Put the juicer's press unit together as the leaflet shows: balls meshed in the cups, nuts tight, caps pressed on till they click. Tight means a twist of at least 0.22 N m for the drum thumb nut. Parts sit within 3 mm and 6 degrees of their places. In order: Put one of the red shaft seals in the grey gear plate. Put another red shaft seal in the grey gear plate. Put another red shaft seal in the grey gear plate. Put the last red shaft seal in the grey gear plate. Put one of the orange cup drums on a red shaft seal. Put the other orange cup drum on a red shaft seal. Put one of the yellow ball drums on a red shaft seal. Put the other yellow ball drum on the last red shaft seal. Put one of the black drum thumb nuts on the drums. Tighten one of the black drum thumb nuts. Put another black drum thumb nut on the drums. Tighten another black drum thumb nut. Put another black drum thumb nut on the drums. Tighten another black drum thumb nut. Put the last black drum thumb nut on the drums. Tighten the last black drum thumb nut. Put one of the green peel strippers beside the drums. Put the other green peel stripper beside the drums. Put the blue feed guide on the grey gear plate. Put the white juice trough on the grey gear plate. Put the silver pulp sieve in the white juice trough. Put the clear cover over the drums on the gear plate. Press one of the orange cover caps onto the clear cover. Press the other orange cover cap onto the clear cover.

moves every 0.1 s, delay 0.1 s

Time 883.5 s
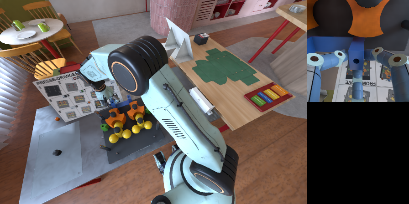C558 R434643339508600501401508513020t500480645i516508644m486507644e493539297

R500504500
R500505500
R500505500
R500504499
R500504499
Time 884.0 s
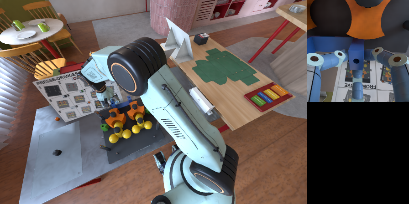C558 R434646339508600501401508513020t500480645i516508644m486507644e492540298

R500505500
R500505500
R501505500
R501505500t501512494i491490494m505497497
R500504500
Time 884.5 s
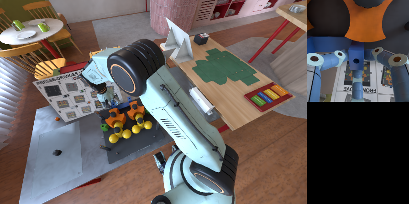C558 R434649339508600501401508513020t500480645i516508644m486507644e492541298

R500504500
R500503500
R500502500t501513494i490489494m507496497
R500501500
R500501500
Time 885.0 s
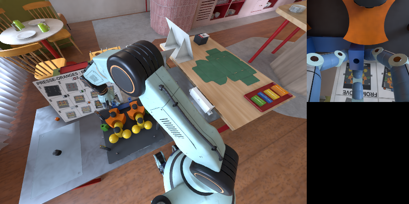C558 R434651339508600501401508513020t500480645i516508644m486508644e491542299

R500502500
hold
R500501500t501512494i490490494m505496498
R500502500
R500502500
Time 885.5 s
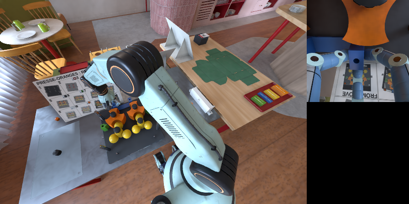C558 R434652339508600501401508513020t500480645i516508644m486508644e491542299

R500502500t501512494i491490494m504497497
hold
Rt501511495i492491495m504498498
R500501500t501512494i490490494m506497497
Rt501513493i489489493m507495496
Rt501510495i491492495m506496497
Rt500503499i497497499m502499500
Rt500499500i501500500m499501500
Rt500498500i502501500m498501500
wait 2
Rt500496500i503502500m497502500
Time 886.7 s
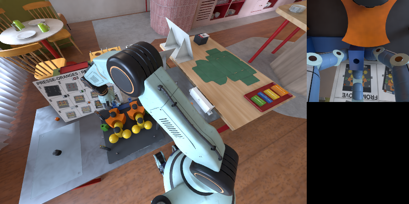C558 R434652339508600501401508513025t500477645i518510644m484509644e491543299

R500499500i504502500
Ri505503501m495503501
R500498500t500497501i505503501m494504502
R500498499t500497501i504503501m494504502
Ri503502502m495503502
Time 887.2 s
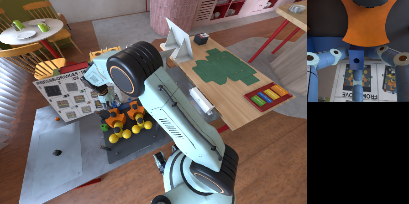C558 R434652339508600501401508513036t500473645i523513645m478512645e491543299

Rt500498501i502502501m497502501
Ri502501501
Rm499501500
R500499501
R500497501
R500495500
R500492499
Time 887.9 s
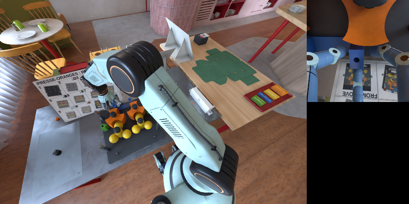C558 R434651339508600501401508513044t500470646i526515647m474515646e491542299

R500489499
R500487500
R500487500
R500491500
hold
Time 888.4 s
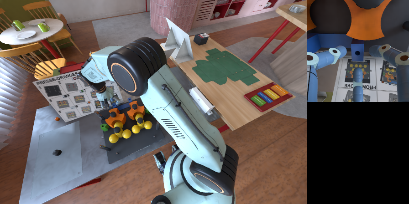C558 R434645339508600501401508513044t500470646i526515647m474515646e493539297

hold
hold
R503480500499499502500t500499500i501501500m499501500
R507461499499497504500
R512455499499496505500
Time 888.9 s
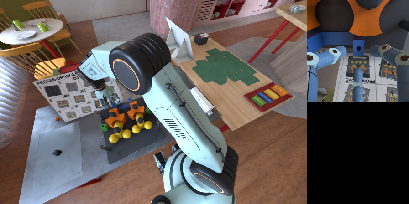C558 R435638339506600501401506511045t500470646i527515647m474515646e495537296

R516460501499495504500t500499500m499500500
R525469503499495503500
R535478505499495502500t500499500i501501500m499500500
R541488505500496500500t500499500
R544496505500496499500t500499500m499501500
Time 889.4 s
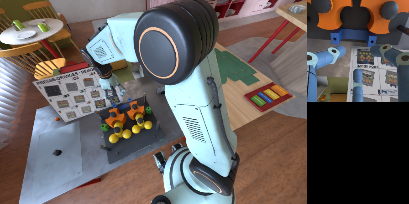C558 R449621340499600500400499502047t500468646i528516647m473516646e509523291

R543500505500496499500
R543500506500496500500t500499500i501500500
R544500505500496500500
R545500505500497499500
R546500505500496499500
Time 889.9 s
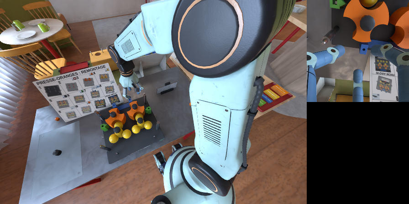C558 R473621343499600500400499495050t500467646i529516647m472516646e523516287

R545499505500496499500t500499500i501501500m499501500
R545499506500496499500
R546499507500496499500t500499500
R546498507500496499500m499500500
R546498506500496499500t500499500m499500500
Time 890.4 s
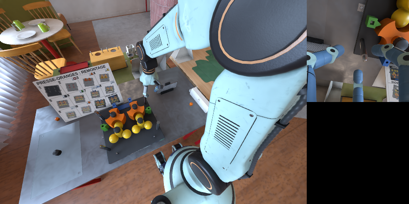C558 R498620346499600500401499487052t500466646i530517647m471517646e534511282

R545500504500497499500
R544500503500497499500t500499500i501500500
R543501504500496499500
R542503506500496499500t500499500m499501500
R543504507500496499500
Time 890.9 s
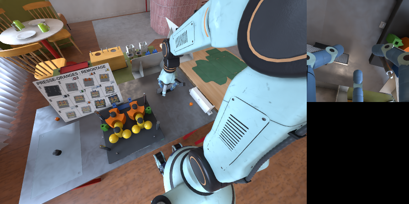C558 R523620348499600500402499480053t500465646i530517647m470517646e540509278

R545504507500496499500i501501500
R545504507500496499500
R545504508500496499500t500499500m499500500
R545504509500496499500
R545504508500496499500i501500500
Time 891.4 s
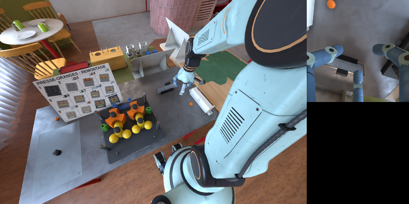C558 R547622352499600499404499472056t500464647i531518647m469518646e544509280

R544503507500496499500
R544503507501496499500t500499500i501501500m499501500
R544504506501497499500
R544504506500497499500
R544505506500496499500
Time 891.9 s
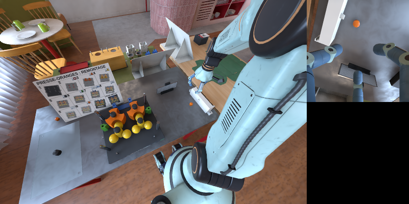C558 R572624355499600500406499466058t500463647i532519647m468519647e550511286

R543507507500496499500
R539515507500496499500
R531524506500497499500
R519529504
R507530501
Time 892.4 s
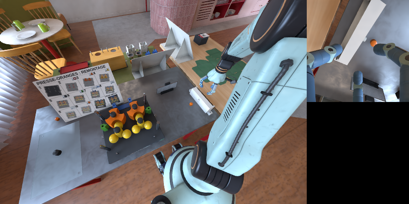C558 R592633358499600499409499459058t500463647i532519647m468519647e559517296

R501524499
R499517499
R499509500
hold
hold
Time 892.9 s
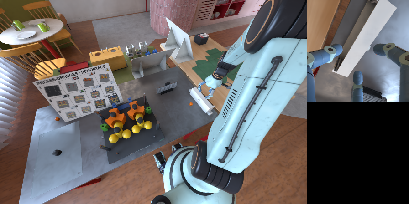C558 R593643358500600499409500460058t500463647i532519647m468519647e562521302

hold
hold
R499502499501500499500t500499500i501500500m499501500
R498504499t500497500i502501500m498501500
R497507498501499498500
R496509498501499497500t500497500i503502500m497501500
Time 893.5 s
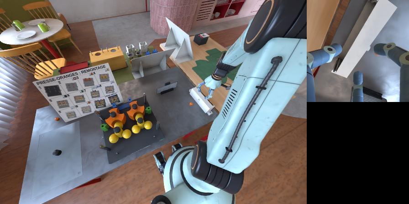C558 R592644358501600501409501459061t500461647i533519647m467519647e562521302

R495512498502500496500
R495513497502501496500t500498500i502501500m498501500
R496514498501500497500
R497514499m499501500
R498513499500500499500
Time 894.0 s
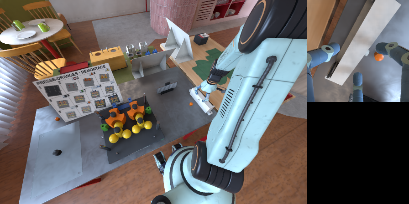C558 R590651357507600503409508459067t500458646i536521647m464520646e560522304

R499511499
R500509499
R501507499
hold
R500501500
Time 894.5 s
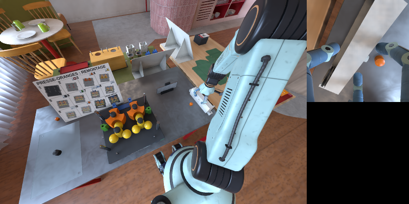C558 R590656356508600503409508459067t500458646i536521647m464521646e561524307

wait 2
Rt500504500i497498500m504498500
Rt500507499i490494498m509495498
R500499501t500504500i497498500m503498500
Rt500510498i488493497m512493497
Rt500499501i503502501m498501501
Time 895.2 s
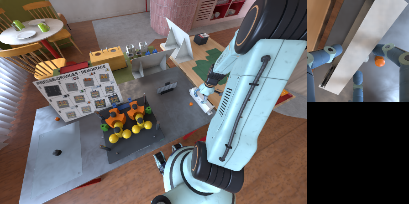C558 R590656356508600503409508459055t500463646i530517646m470518646e561524307

Rt500499501i501500501m499501501
Rt500499501m497501502
Rt500504500i498499500m502499501
Rt500508498i490495497m509495497
Rt500503500i497499500m503498500
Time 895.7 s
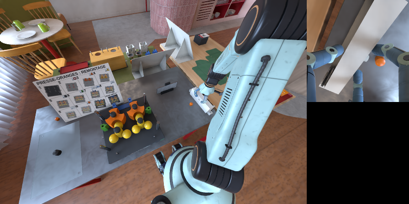C558 R590656356508600503409508459053t500466647i530517647m470517647e561524307

Rt500508498i490494497m510494497
Rt500514495i487491494m514491494
Rt500513496i488491495m512492495
Rt500510497i495494498m505494498
Rt500507499i498496500m501496500
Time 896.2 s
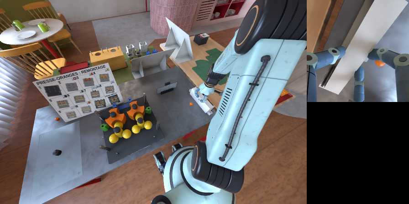C558 R590656356508600503409508459036t500469646i520514644m481514644e561524307

Rt500506499i500497500m499497500
hold
Rt500510497i495494498m505494498
Ri494494497
Rt500512496i494493497m506493497
Rt500511497i495494498m505494498
Rt500510497i496495498m503495498
Rt500509498i497495499m503495499
Rt500510497i495494498m504494498
Rt500518493i487489493m513489493
Rt500523490i480485488m520485488
Rt500523491i482486489m518486489
Rt500521492i487487492m512487492
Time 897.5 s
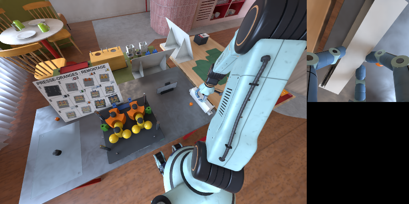C558 R590656356508600503409508459029t500470647i512514643m488514642e561524307

Rt500519493i494489495m506489495
Rt500516494i497491497m503491497
Rt500515495i498492498m502492498
Rt500511497i503495500m498495500
Rt500503499i511500503m489500503
Rt500497500i517503504m483503504
Rt500497500i518503504m482503504
Rt500497500i515503503m485504503
Ri508501501m492501501
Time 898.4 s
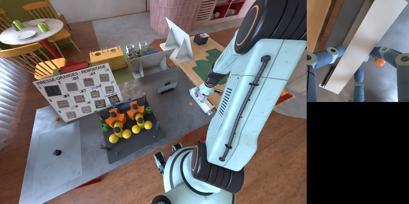C558 R590656356508600503409508459048t500466647i527517646m473517646e561524307

Rt500500499i501500500m498500500
Rm501499500
R500501500501500498500t500501500m502499500
R500502500502500496500
R500502500502500496500
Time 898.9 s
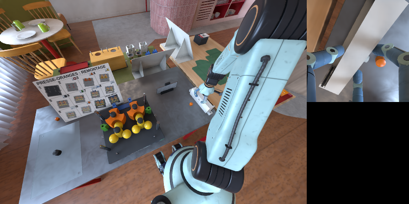C558 R590656356510599504409511459053t500466646i530517647m470517647e561524307

R500501500502500496500
hold
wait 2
Rt500503500i496498499m505497499
Rt500512496i484491494m516491494
Rt500522491i472484487m528484486
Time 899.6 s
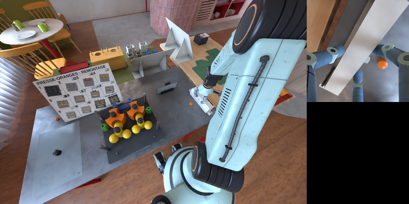C558 R590656356514599506410516459051t500467647i529517647m471517647e559524307

Rt500526488i470482483m530482482
Rt500527487i476482484m525482483
Rt500524489i483485488m518485488
Rt500510498i492494497m508494497
Rt500503502i499498502m501497502
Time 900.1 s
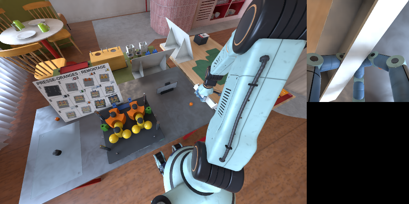C558 R590656356514599506410515459003t500486639i506505637m495505636e559524307

Rt500499502i503500503m496500503
Rt500496502i506502504m494501504
Rt500503502i501499503m499498503
Rt500510498i493494498m507494498
Ri492494497
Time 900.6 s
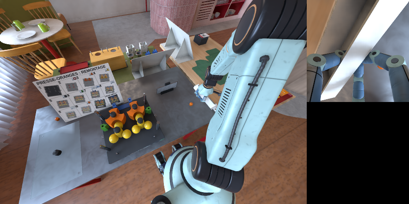C558 R590656356514599506410515459011t500484644i510507643m490507642e559524307

Rt500505498i496496498m504496498
R499499500t500502499i500498500m500498500
Rt500501500i502499501m498499501
Rt500500501i503499501m497499501
Rt500499501i504500501m496500501
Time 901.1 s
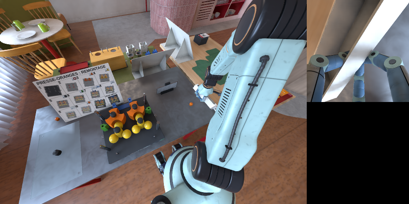C558 R590656356514599506410515459007t500486645i508507644m492507644e559524307

Rt500501500i502499501m498499501
Rt500506497i495495497m505495497
Rt500512494i488491492m512491492
Rt500513493i485490490m515490490
Rt500512494
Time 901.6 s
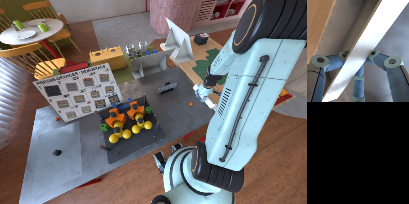C558 R590656356514599506410515459006t500487645i508506644m492506643e559524307

Rm511491492
hold
hold
R500496500
R500491500
R499486500500499501500
